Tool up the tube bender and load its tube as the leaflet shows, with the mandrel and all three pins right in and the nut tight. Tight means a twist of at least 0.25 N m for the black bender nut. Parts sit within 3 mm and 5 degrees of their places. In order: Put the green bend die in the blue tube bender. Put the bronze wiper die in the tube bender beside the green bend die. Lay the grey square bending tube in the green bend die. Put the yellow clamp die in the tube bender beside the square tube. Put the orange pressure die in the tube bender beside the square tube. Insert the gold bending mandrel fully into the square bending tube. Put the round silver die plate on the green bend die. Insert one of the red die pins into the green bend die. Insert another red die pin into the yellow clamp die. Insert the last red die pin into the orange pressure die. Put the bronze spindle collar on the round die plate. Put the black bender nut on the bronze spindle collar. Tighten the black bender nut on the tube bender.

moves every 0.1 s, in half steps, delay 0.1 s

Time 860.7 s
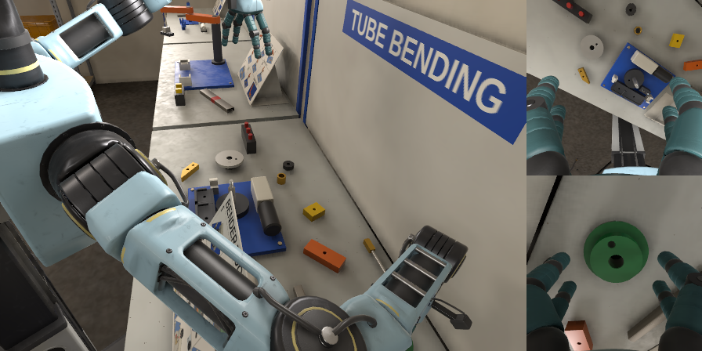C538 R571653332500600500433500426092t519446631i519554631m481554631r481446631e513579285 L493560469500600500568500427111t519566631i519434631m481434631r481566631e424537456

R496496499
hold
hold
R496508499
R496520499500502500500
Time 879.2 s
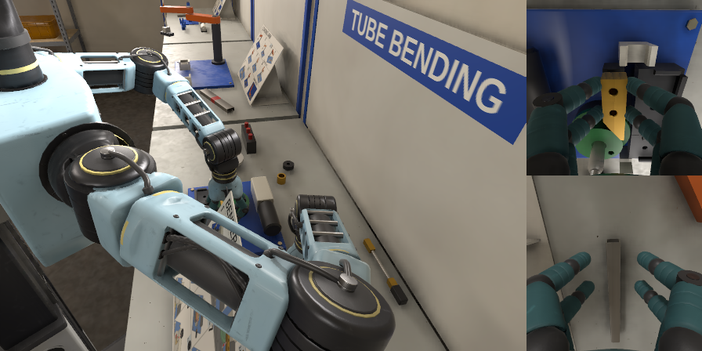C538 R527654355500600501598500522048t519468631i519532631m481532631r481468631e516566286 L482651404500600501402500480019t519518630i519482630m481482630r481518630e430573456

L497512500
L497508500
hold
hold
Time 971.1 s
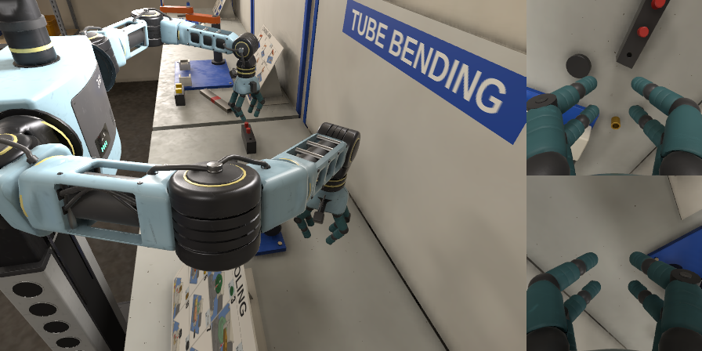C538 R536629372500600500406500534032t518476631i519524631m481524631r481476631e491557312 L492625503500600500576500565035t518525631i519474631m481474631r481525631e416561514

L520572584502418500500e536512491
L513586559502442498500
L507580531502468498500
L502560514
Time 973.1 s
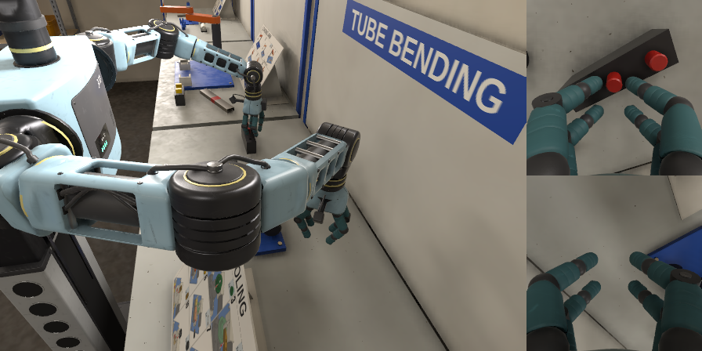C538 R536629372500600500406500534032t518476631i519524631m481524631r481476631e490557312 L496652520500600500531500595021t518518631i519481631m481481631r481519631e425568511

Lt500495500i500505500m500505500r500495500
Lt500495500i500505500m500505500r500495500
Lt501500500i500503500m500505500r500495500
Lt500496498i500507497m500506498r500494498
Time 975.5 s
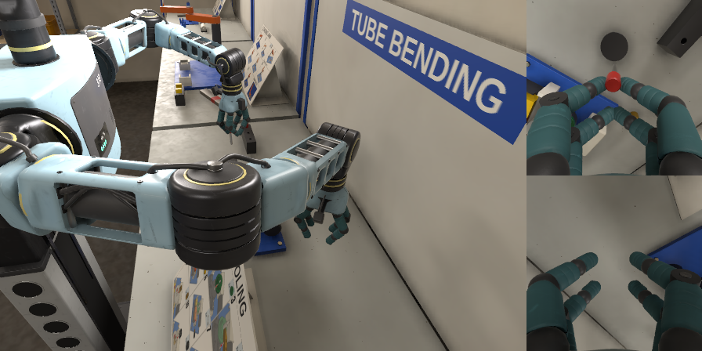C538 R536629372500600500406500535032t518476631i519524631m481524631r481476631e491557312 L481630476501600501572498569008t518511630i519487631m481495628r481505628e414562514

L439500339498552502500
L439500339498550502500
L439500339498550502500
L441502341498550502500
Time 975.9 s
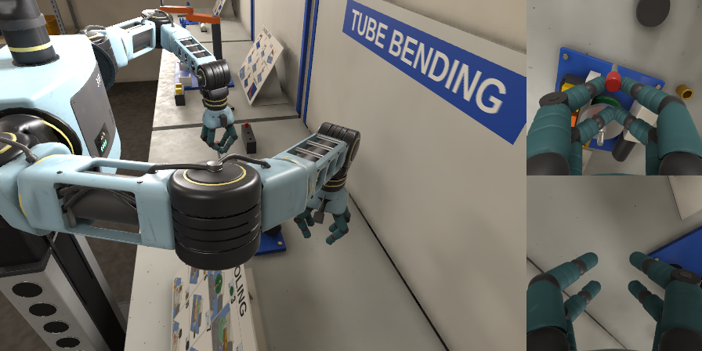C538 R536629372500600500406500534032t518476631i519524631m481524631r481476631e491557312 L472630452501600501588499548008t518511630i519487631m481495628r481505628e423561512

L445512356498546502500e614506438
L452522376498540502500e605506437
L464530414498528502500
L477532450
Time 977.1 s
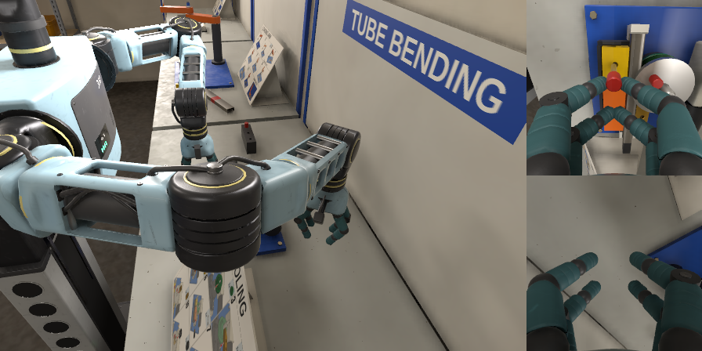C538 R536629372500600500406500535032t518476631i519524631m481524631r481476631e491557312 L462635426500600500598500521009t518512631i519487631m481494628r481506628e446564499

L502508498501500504500i500517493m500508496r500492496
L502512498
L500514498
L500514498
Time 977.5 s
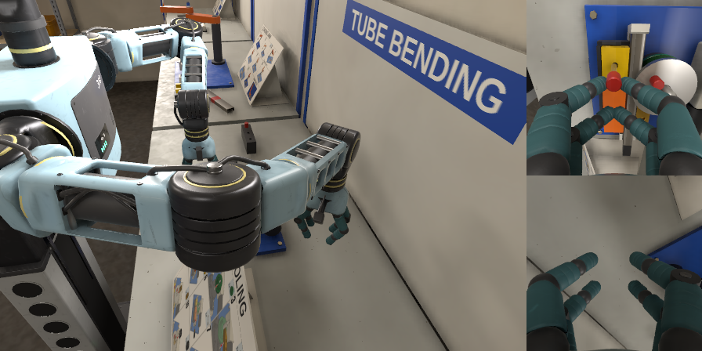C538 R536629372500600500406500535032t518476631i519524631m481524631r481476631e491557312 L463637426498600500598502521009t518512631i519486631m481494628r481506628e447564498

L498514500m500507496r500493496
L498514500
L498516500i500516493
L498516500
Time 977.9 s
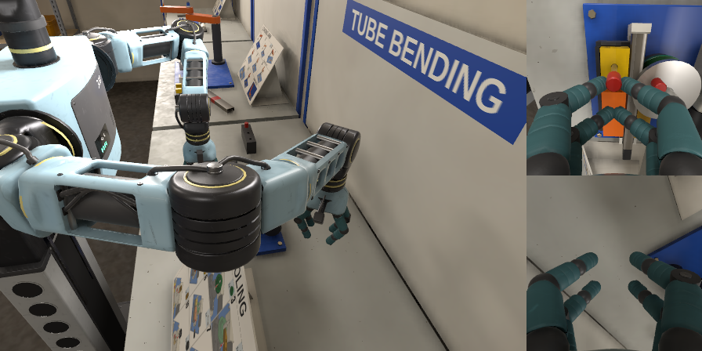C538 R536629372500600500406500534032t518476631i519524631m481524631r481476631e491557312 L463639426498600501598502521009t518512631i519486631m481494628r481506628e447566498

L498516500
L498514500i500517492m500508496r500492496
L498514500
L498514500
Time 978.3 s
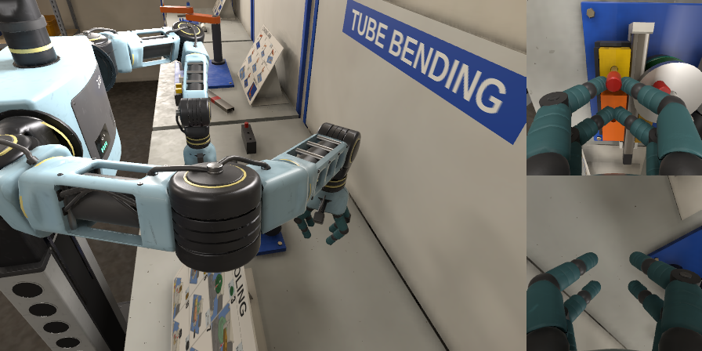C538 R536629372500600500406500535032t518476631i519524631m481524631r481476631e491557312 L463642426498600501598502521009t518512631i519486631m481494628r481506628e447567498

L498516500
L498516500
L498516500
L498514500
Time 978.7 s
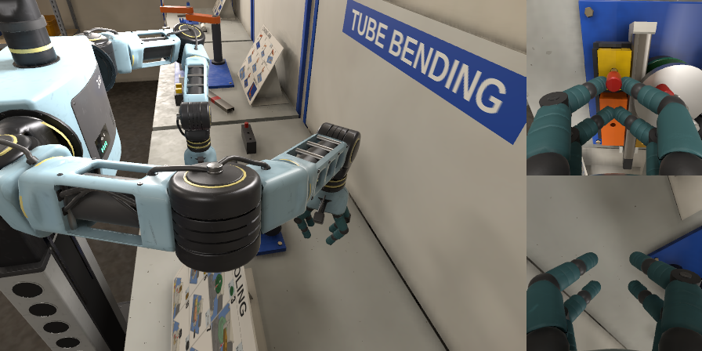C538 R536629372500600500406500535032t518476631i519524631m481524631r481476631e491557312 L463644426498600501598502521009t518512631i519487631m481494628r481506628e448568497

L498514500
L498514500
L498516500
L498516500
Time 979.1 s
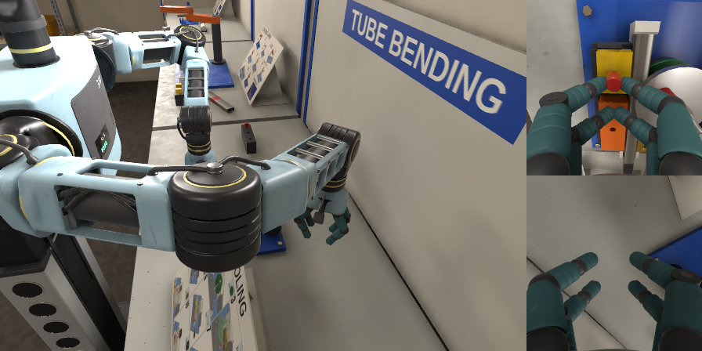C538 R536629372500600500406500534032t518476631i519524631m481524631r481476631e491557312 L463647426498600501598502521009t518512631i519487631m481494628r481506628e448569497

L498516500
L498514500
L498510500
L498506500
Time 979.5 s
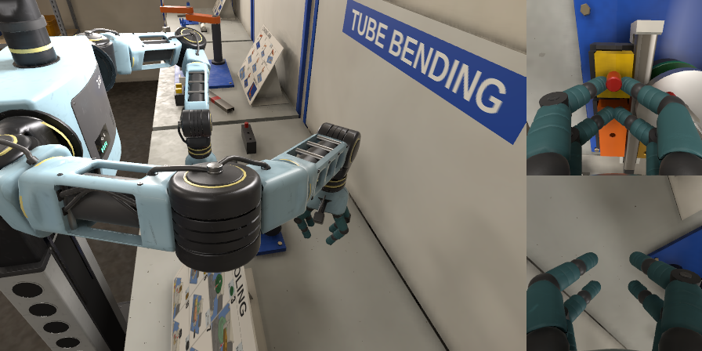C538 R536629372500600500406500534032t518476631i519524631m481524631r481476631e491557312 L463649426498600501598502521009t518512631i519487631m481494628r481506628e448571497

Lt500487494i500520490m500512494r500488494
Lt500485493i500524488m500515492r500485492
Lt500483492i500527485m500518489r500482489
Lt500481490i500531481m500522486r500478486
Lt500479490i500533480m500524485r500476485
Lt500490496i500517493m500512494r500488494
L498502500t500501500i500499500m500499500r500501500
L498494500t500503500i500497500m500497500r500503500
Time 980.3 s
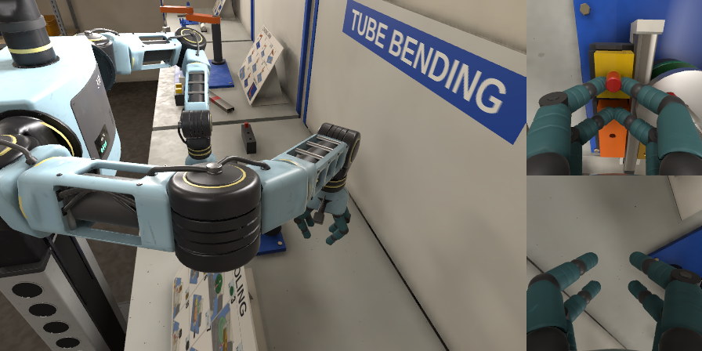C538 R536629372500600500406500534032t518476631i519524631m481524631r481476631e491557312 L463649426498600501598502521008t518512630i519487631m481495628r481505628e448571497

L498484500t500504500i500496500m500496500r500504500
L499460504500500500500t500512500i500489500m500487501r500513501
L500434510500496500500i500489500m500485502r500515502
L509422538502484500500i500493500m500487502r500513502
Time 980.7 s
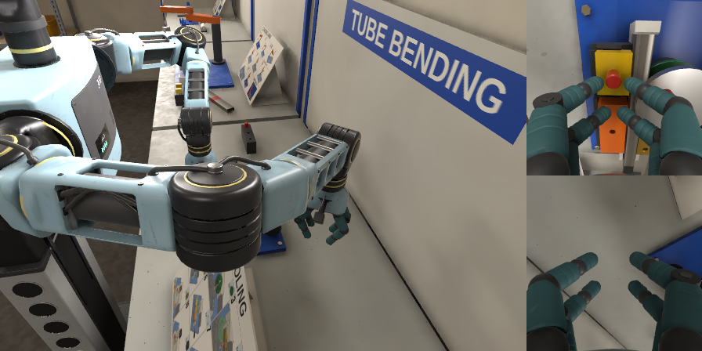C538 R536629372500600500406500534032t518476631i519524631m481524631r481476631e491557312 L463646426498600501598502521025t518521630i519479631m481486629r481514629e448570497

L517426573500468500500t500503501m500492502r500508502e433454553
L530444612502454500500m500495501r500505501
L538466639500442500500
L541486656502436500500
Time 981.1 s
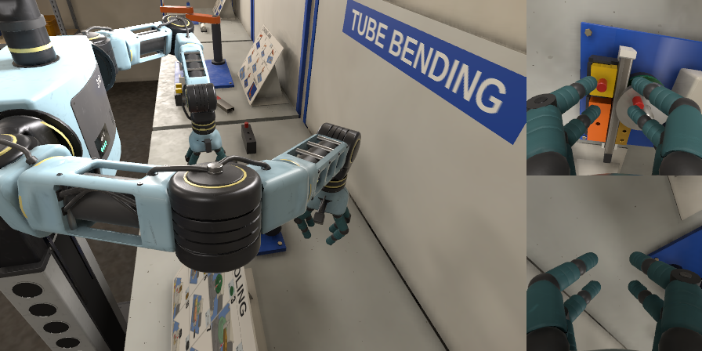C538 R536629372500600500406500534032t518476631i519524631m481524631r481476631e491557312 L467636437498600501593501537035t518526631i519474631m481476631r481524631e439564504

L542494662502432498500
L542498664502432498500
L542500664502430498500
L542500664502430498500
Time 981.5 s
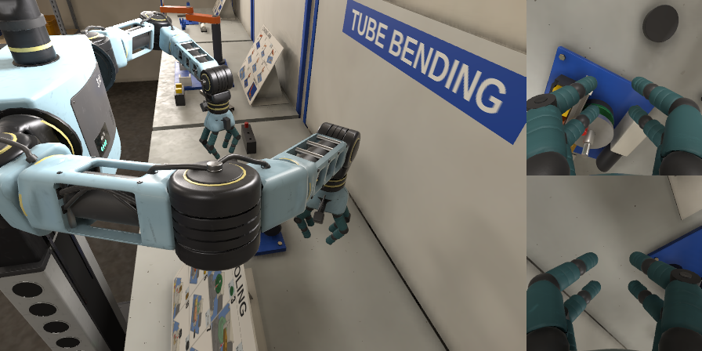C538 R536629372500600500406500535032t518476631i519524631m481524631r481476631e491557312 L474634462498600500574501567035t518526631i519474631m481475631r481525631e421563512

L542500666502430498500
L544500666502430498500
L544500666502432498500
L544500664502432498500
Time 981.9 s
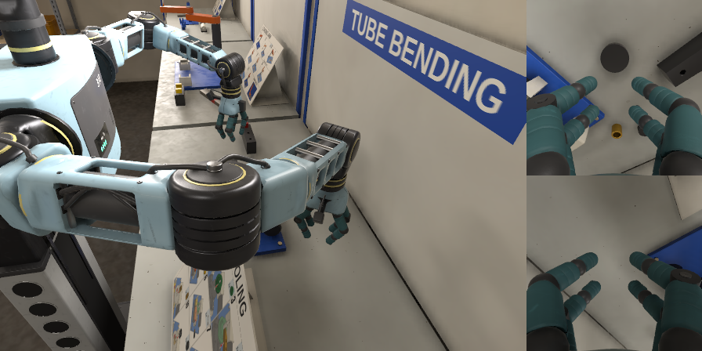C538 R536629372500600500406500535032t518476631i519524631m481524631r481476631e491557312 L481635487499600499545501589035t518526631i519474631m481475631r481525631e412563514

L544498664502430498500
L542498664504430499500e533496497
L542498664504430499500e548498493
L540510650504436499500e558500489
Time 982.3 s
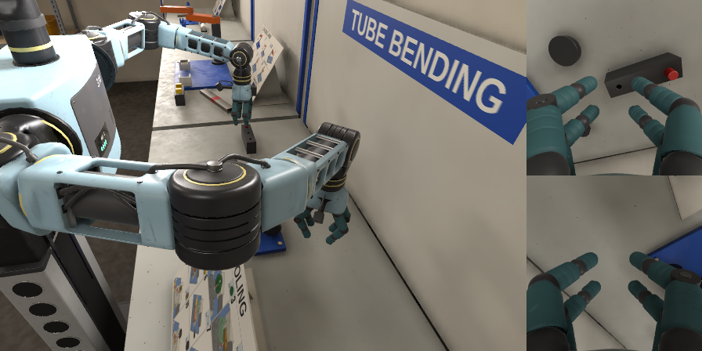C538 R536629372500600500406500534032t518476631i519524631m481524631r481476631e491557312 L488635512499600499510501599035t518526631i519474631m481475631r481525631e412563514

L534530626502446498500
L523540588502462498500
L512544552504478499500
L505534523
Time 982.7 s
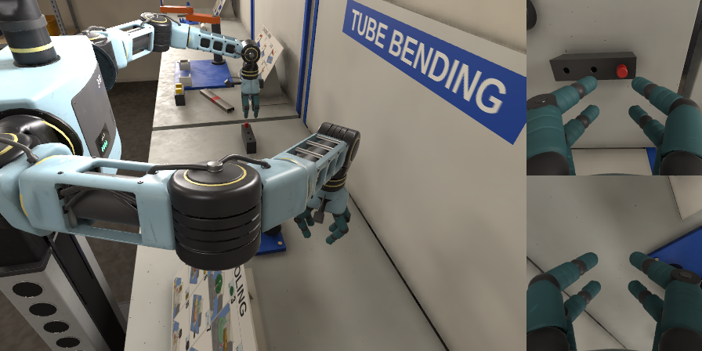C538 R536629372500600500406500534032t518476631i519524631m481524631r481476631e490557312 L493639531499600498483502598035t518526631i519474631m481475631r481525631e421564512

hold
hold
hold
hold
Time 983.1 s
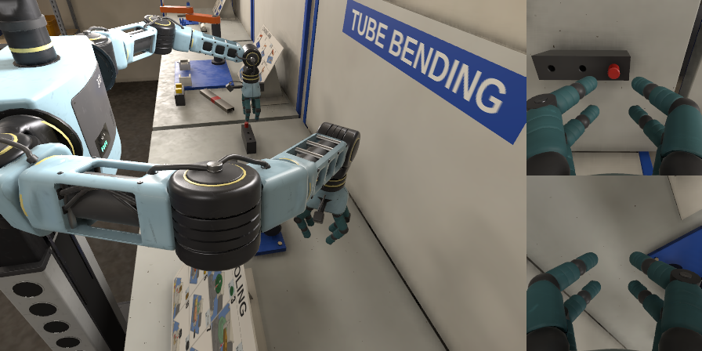C538 R536629372500600500406500535032t518476631i519524631m481524631r481476631e490557312 L494642533500600500480500598035t518526631i519474631m481475631r481525631e423566512

L498508498
L498520498
L499538496500498500500
L501550496
L499546496
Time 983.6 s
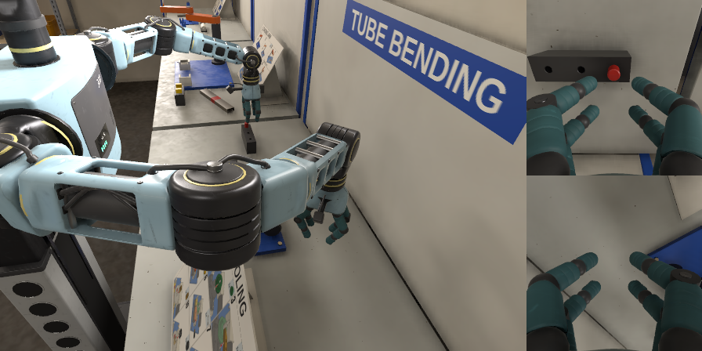C538 R536629372500600500406500535032t518476631i519524631m481524631r481476631e491557312 L494645533500600500480500598035t518526631i519474631m481475631r481525631e424566511

L501534496t500494499i500505500m500504500r500496500
L498520498
L498510498500500498500t500495500m500504500r500496500
Lt500496500i500505500m500504500r500496500
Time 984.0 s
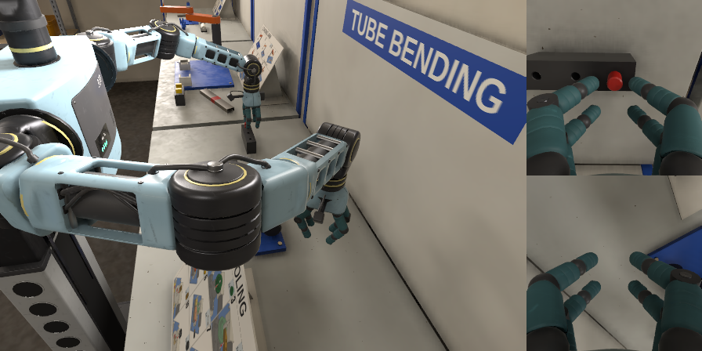C538 R536629372500600500406500534032t518476631i519524631m481524631r481476631e491557312 L494652533499600500479500598028t518521631i519477631m481477631r481523631e426569510

Lt500496500m500504500r500496500
Lt500495500i500504500m500504500r500496500
Lt500496500i500504500m500504500r500496500
Lt500496500i500504500m500504500r500496500
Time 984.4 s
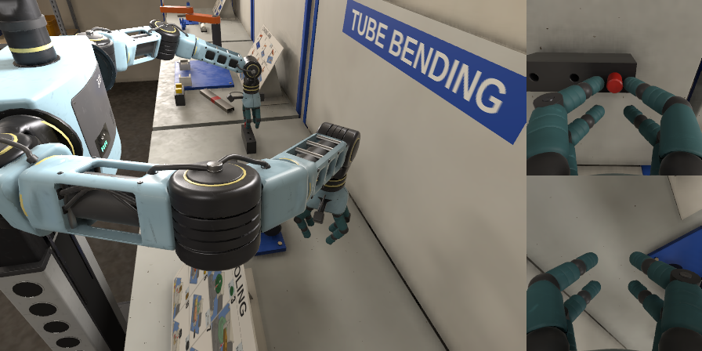C538 R536629372500600500406500535032t518476631i519524631m481524631r481476631e490557312 L494652533500600500479500598018t518516631i519482631m481482631r481518631e426569510

Lt500496500i500504500m500504500r500496500
Lt500501500i500500501m500504500r500496500
Lm500504500r500496500
Lt500498499i500502499m500501500r500499500
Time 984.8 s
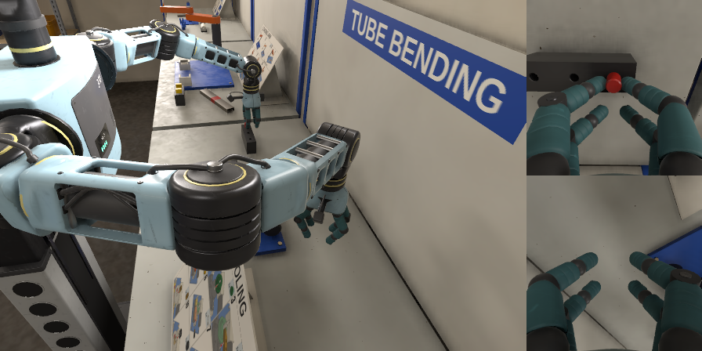C538 R536629372500600500406500534032t518476631i519524631m481524631r481476631e491557312 L494652533500600500479500598013t518514631i519484631m481486631r481514631e426569511

Lt500489496i500516494m500512495r500488495
L498496498t500482492i500527486m500523488r500478488
L498486498t500482492i500527486m500522488r500478488
L496472497t500482492i500527485m500518489
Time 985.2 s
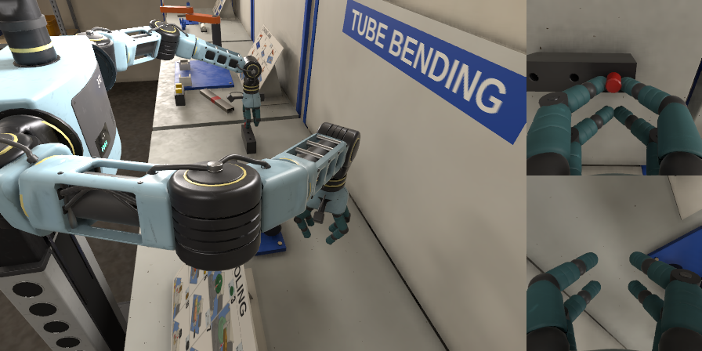C538 R536629372500600500406500535032t518476631i519524631m481524631r481476631e491557312 L494652533500600500479500598010t518512630i519486631m481493629r481507629e426569510

L496446497i500528485m500518489r500482489
L496420497i500529484m500519489r500481489
L499396494t501482491m500519488r500481488
L496382487500504500500t501479490i500532481m500522486r500478486
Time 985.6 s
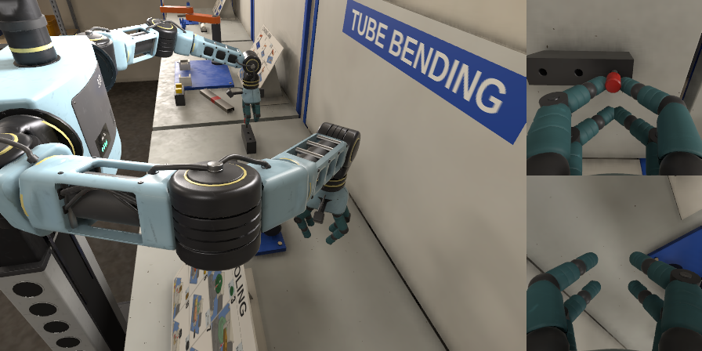C538 R536629372500600500406500534032t518476631i519524631m481524631r481476631e490557312 L494646533500600500479500598009t518512630i519486631m481495628r481505628e424567511

L491380462500512500500t500477488i500535478m500525483r500475483
L484390431500524502500i500536477m500525482
L476418393500538502500
L470448362500548502500i500535477m500525483
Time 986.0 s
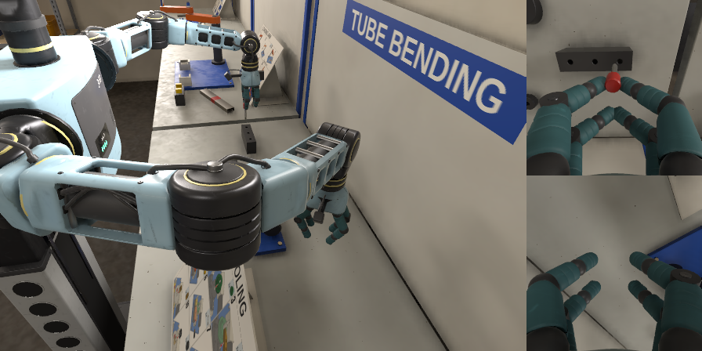C538 R536629372500600500406500535032t518476631i519524631m481524631r481476631e491557312 L493629529501600500484500599008t518511630i519486631m481495628r481505628e418562513

L465474341500554502500e471492504
L465490331500558502500e484492502
L461496328500560502500
L461498326498560502500
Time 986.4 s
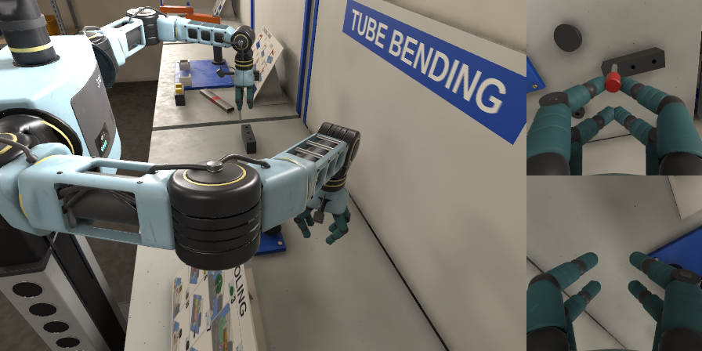C538 R536629372500600500406500535032t518476631i519524631m481524631r481476631e491557312 L489622507501600501510499599008t518511630i519486631m481495628r481505628e412561514

L461500326498562502500
L461500326498560502500
L462500324498562502500
L462500324498560502500e574488481
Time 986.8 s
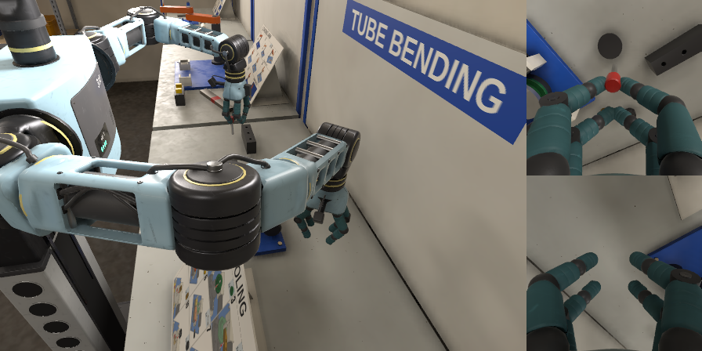C538 R536629372500600500406500535032t518476631i519524631m481524631r481476631e491557312 L483622481501600501541498591008t518511630i519486631m481495628r481505628e414560514

L462500324498560502500e589484473
L461500326498560502500
L459500328498562502500
L459500326498562502500
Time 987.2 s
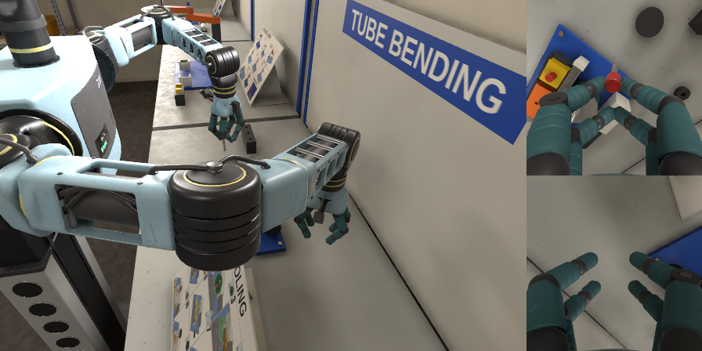C538 R536629372500600500406500534032t518476631i519524631m481524631r481476631e491557312 L479622458501600501565498576008t518511630i519486631m481495628r481505628e427558510

L459500326498562502500
L461502326498560502500e628490400
L461510330498558502500
L463522341498556502500
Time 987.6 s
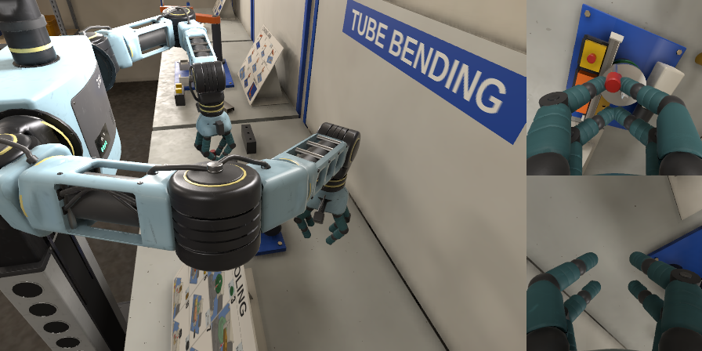C538 R536629372500600500406500534032t518476631i519524631m481524631r481476631e491557312 L473622429500600501588499548008t518511630i519486631m481495628r481505628e446557499

L469548370498546502500
L476568405496534499500
L484570445
L490558474496510499500
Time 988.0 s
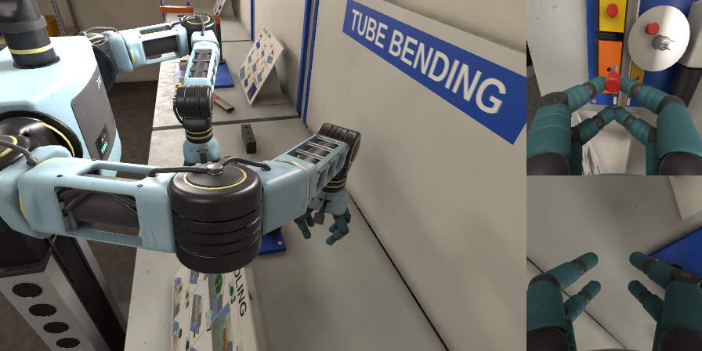C538 R536629372500600500406500534032t518476631i519524631m481524631r481476631e491557312 L469626409500600502597500526008t518511630i519486631m481495628r481505628e461559481

L493536491
hold
hold
hold
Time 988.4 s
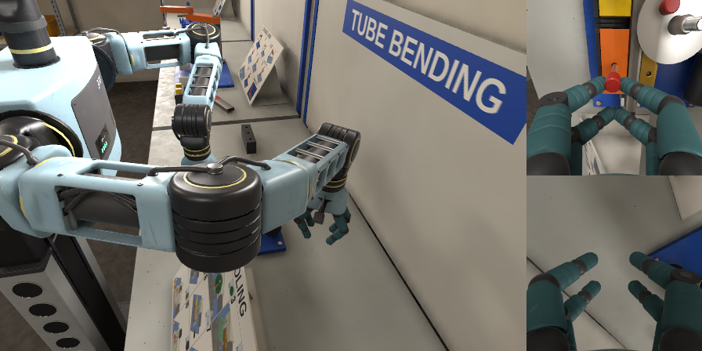C538 R536629372500600500406500534032t518476631i519524631m481524631r481476631e490557312 L467635404500600500598500520008t518511630i519486631m481495628r481505628e463563478

hold
L498500500
hold
hold
L498500502
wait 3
L498500500
L500502500501500504500
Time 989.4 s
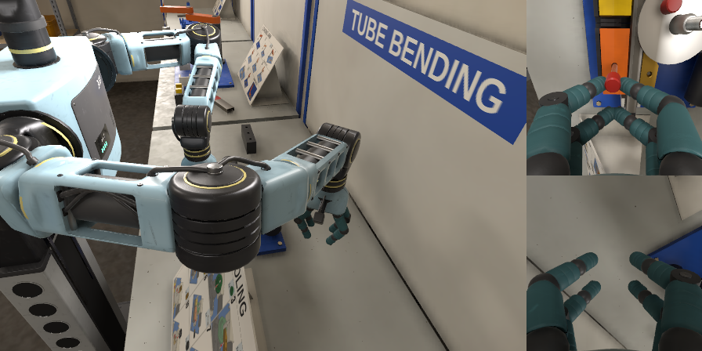C538 R536629372500600500406500534032t518476631i519524631m481524631r481476631e490557312 L467636404500600500598500520008t518511630i519486631m481495628r481505628e463563478

L502506498503500507500
L502510498503500507500
L500514498
L500516500501500504500
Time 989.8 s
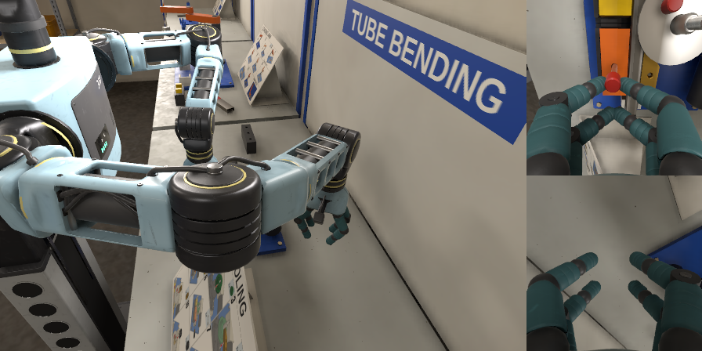C538 R536629372500600500406500535032t518476631i519524631m481524631r481476631e490557312 L468637404497600501598503520008t518511630i519486631m481495628r481505628e463564477

L498516500
L498514500
L498514500
L498514500
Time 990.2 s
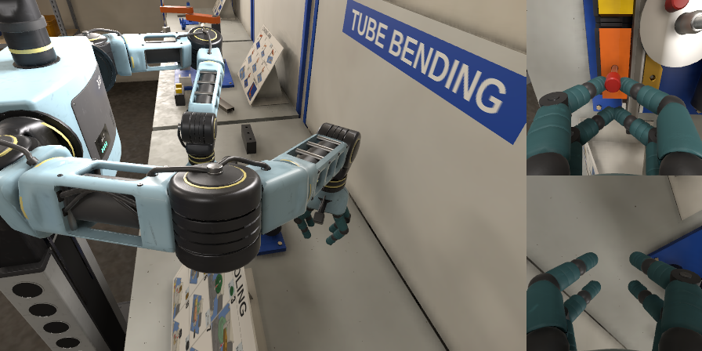C538 R536629372500600500406500534032t518476631i519524631m481524631r481476631e490557312 L468639404495600502598504520008t518511630i519486631m481495628r481505628e463565477

L498516502
L498516502
L498516502
L498514500
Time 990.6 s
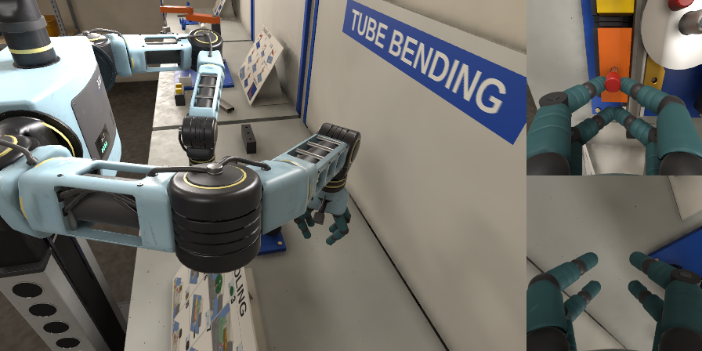C538 R536629372500600500406500535032t518476631i519524631m481524631r481476631e490557312 L468642404495600502598504520008t518511630i519486631m481495628r481505628e464566476

L498514500
L498514500
L498514500
L498516502
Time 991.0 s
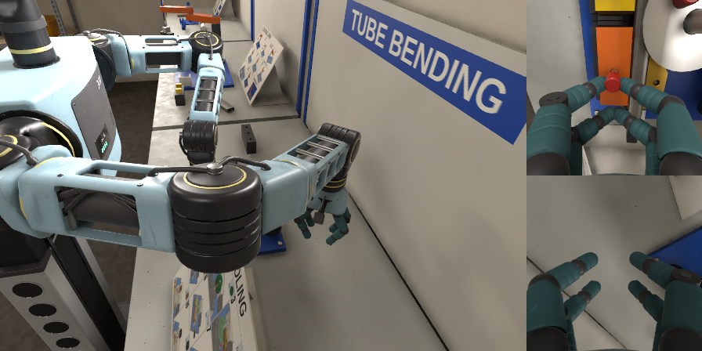C538 R536629372500600500406500535032t518476631i519524631m481524631r481476631e490557312 L468644404495600502598504520008t518511630i519486631m481495628r481505628e464568476

L498516502
L498516502
L498514500t500479489m500524484
L498514500
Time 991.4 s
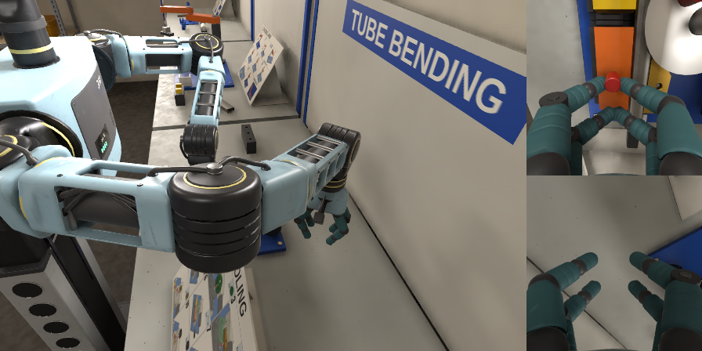C538 R536629372500600500406500534032t518476631i519524631m481524631r481476631e490557312 L468647404495600502598504520008t518511630i519486631m481495628r481505628e464569476

L498514500
L498514502
L498514502
hold
